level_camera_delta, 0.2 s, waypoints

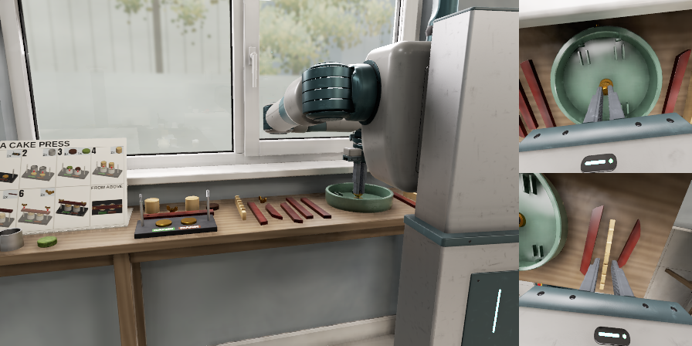R 627 331 1306, 0 100 0, 96 0 28, 28. L 381 350 1301, 0 100 0, 95 0 30, 13. Base. Camera 401, 0 21 98, 100 0 0

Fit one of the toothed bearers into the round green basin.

R502527499500501500500 L502509502500500500488 B500500500
